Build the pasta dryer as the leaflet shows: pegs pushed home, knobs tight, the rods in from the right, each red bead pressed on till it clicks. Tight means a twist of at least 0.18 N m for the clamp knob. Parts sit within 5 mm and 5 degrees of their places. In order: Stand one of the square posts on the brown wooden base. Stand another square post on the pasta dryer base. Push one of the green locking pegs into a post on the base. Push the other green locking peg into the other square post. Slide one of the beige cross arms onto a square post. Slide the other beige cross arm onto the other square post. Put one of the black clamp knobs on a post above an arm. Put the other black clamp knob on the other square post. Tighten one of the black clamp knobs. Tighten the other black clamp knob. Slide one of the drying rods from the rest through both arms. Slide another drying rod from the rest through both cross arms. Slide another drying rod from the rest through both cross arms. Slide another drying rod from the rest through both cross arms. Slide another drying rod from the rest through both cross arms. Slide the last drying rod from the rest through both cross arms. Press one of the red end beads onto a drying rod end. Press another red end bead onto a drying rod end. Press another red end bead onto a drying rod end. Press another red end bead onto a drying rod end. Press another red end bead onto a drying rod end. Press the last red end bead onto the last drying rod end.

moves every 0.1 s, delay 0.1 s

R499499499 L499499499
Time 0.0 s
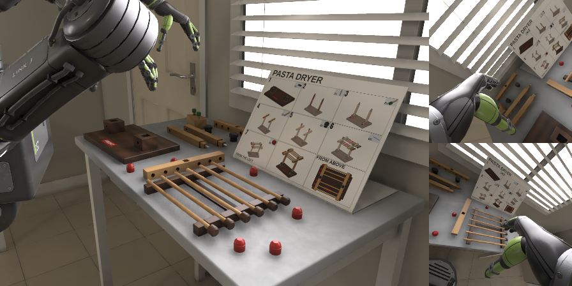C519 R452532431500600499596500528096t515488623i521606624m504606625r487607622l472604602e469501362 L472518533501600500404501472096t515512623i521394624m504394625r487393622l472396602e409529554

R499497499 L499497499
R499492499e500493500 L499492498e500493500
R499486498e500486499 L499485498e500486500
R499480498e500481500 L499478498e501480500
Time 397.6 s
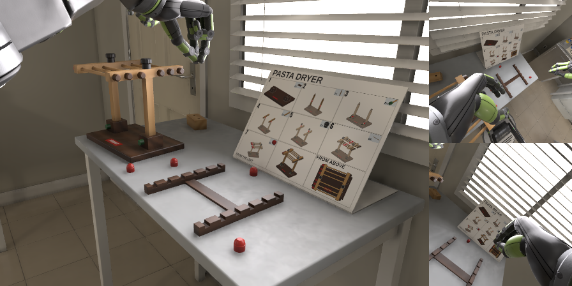C519 R496516411529591530565459564000t515546623i523551626m505549624r490543556l478542551e448504304 L460496492481560422413453484031t514476624i524430625m507430625r490460566l479461559e388497529

B523460430
B522462433
B519467441
B516473451
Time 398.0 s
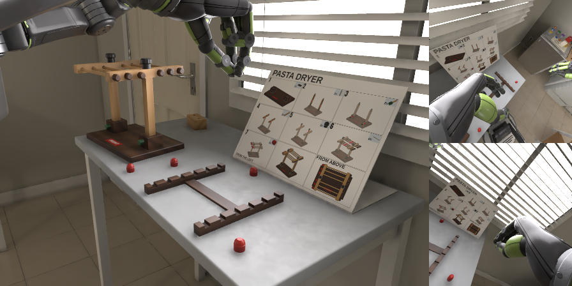C519 R509516370535591523576458549000t515546623i523551626m505549624r490543556l478542551e440503277 L490495457466560428412453503031t514476624i524430625m507430625r490460566l479461559e426497510

B512480463
B507488478
hold
R497498504
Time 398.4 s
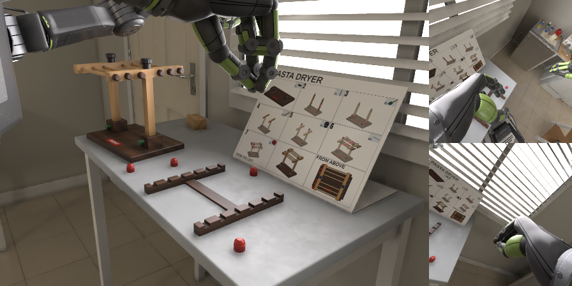C519 R511516350537591520581458541000t515546623i523551626m505549624r490543556l478542551e436503267 L501495438459560432413453511031t514476624i524430625m507430625r490460566l479461559e439497501

hold
hold
hold
hold
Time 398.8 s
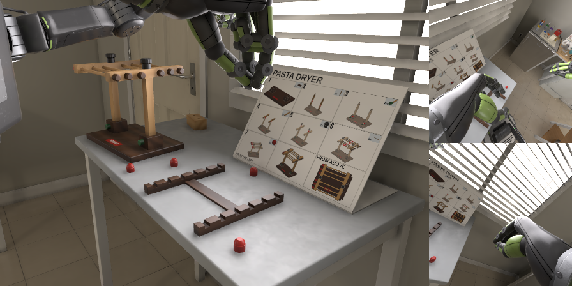C519 R510516352537591520581458542000t515546623i523551626m505549624r490543556l478542551e436504267 L501495440459560431412453511031t514476624i524430625m507430625r490460566l479461559e439497501

L499499498
hold
hold
hold
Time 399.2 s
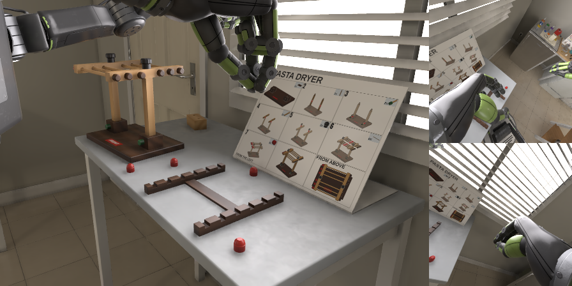C519 R511516351537591520581458542000t515546623i523551626m505549624r490543556l478542551e436504267 L501495439459560431412453511031t514476624i524430625m507430625r490460566l479461559e439497501

L500503494501503497500t501503500i500496500m500497500
L502508487503507494500
L504514478506511490500
L506519471508515487500
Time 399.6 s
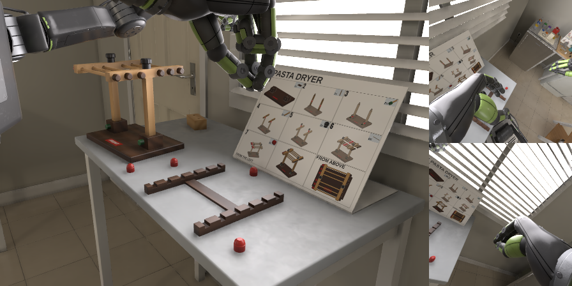C519 R511516351537591520581458542000t515546623i523551626m505549624r490543556l478542551e436504267 L502498436458565436411458516036t515479624i524427625m507427625r490460566l479461559e441498498

L506526466509518485500
L506532464509518484500
L506535464508518483500
L505538466508517484500e512514485
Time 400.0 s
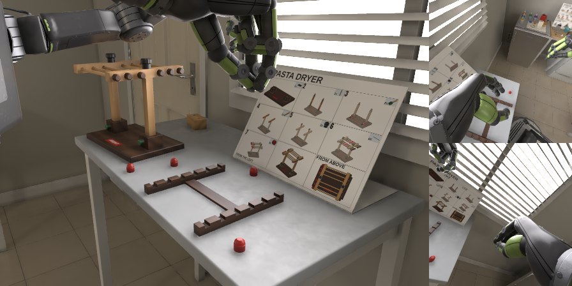C519 R511516351537591520581458542000t515546623i523551626m505549624r490543556l478542551e436504267 L505511422461581457410475535037t515479624i524426625m507427625r490460566l479461559e448502491

L504541469508516486500e510514486
L503542472507515487500e510516486
Re501500500 L503544475506513488500e508519488
L503545477505511489500e507520488
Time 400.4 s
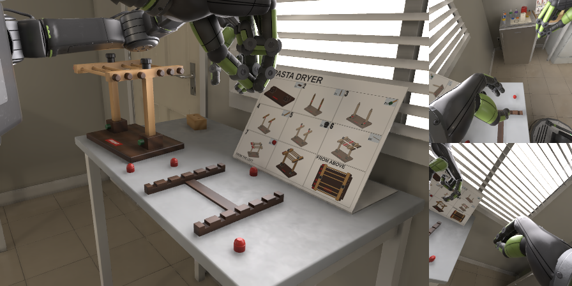C519 R511516351537591520581458542000t515546623i523551626m505549624r490543556l478542551e436504267 L508530409471593476417487554037t515479624i524426625m507427625r490460566l479461559e452509485

L502548480504510490500e505521490
L501548482504509491500
L501547481504509491500
L501547481504509491500
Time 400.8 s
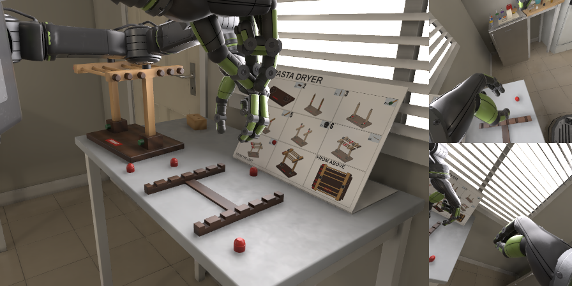C519 R511516351537591520581458542000t515546623i523551626m505549624r490543556l478542551e436504267 L510552400481597487425494566037t515479624i524426625m507427625r490460566l479461559e454519480

L501548482505509491500
L501547482504509491500
L501546483504509492500
L501541485504508493500e502517483
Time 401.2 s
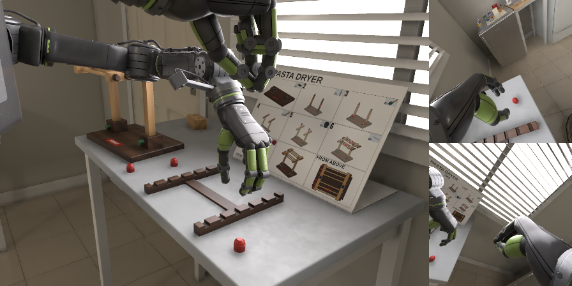C519 R511516351537591520581458542000t515546623i523551626m505549624r490543556l478542551e436504267 L512573392492600496435498576037t515479624i524426625m507427625r490460566l479461559e455529473

L500531488503506494500e502511486
L500520492501504495500
L499510497
hold
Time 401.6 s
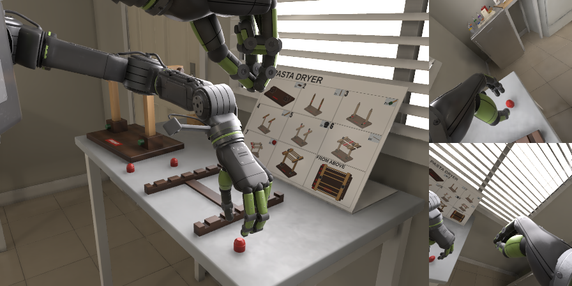C519 R511516351537591520581458542000t515546623i523551626m505549624r490543556l478542551e436504267 L513586387500600500441500581037t515479624i524426625m507427625r490460566l479461559e455533470

L499499501500500500500
L499498501
hold
hold
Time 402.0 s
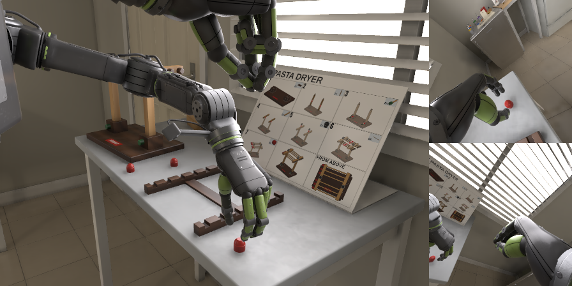C519 R511516351537591520581458542000t515546623i523551626m505549624r490543556l478542551e436504267 L513586387500600500441500581037t515479624i524426625m507427625r490460566l479461559e455533469

hold
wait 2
L500499501
hold
hold
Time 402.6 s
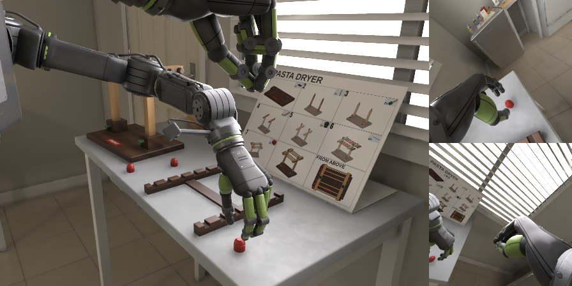C519 R511516351537591520581458542000t515546623i523551626m505549624r490543556l478542551e436504267 L513586387500600500441500581037t515479624i524426625m507427625r490460566l479461559e456533469

hold
L499504501
L500510501501500499500
L500514501
L499514501
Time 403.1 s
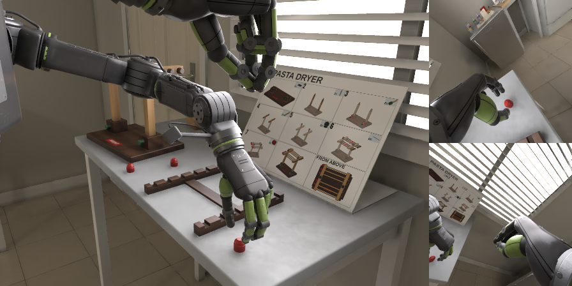C519 R511516351537591520581458542000t515546623i523551626m505549624r490543556l478542551e436504267 L514589387501600501441500581037t515479624i524426625m507427625r490460566l479461559e455534468

L499512501
L499509501
L498505501
hold
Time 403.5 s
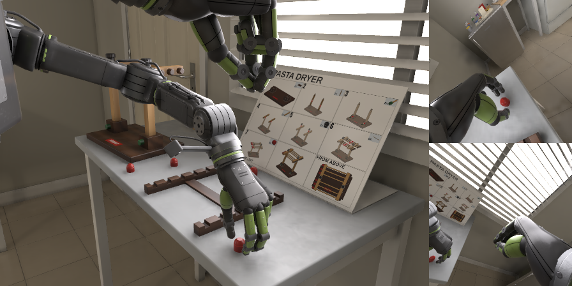C519 R511516351537591520581458542000t515546623i523551626m505549624r490543556l478542551e436504267 L514594388501600501441500581037t515479624i524426625m507427625r490460566l479461559e455537468

L499499501
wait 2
Lt500495500i500505500m500505500
Lt500489500i500511500m500512500
Lt500489500i500511500m500512500
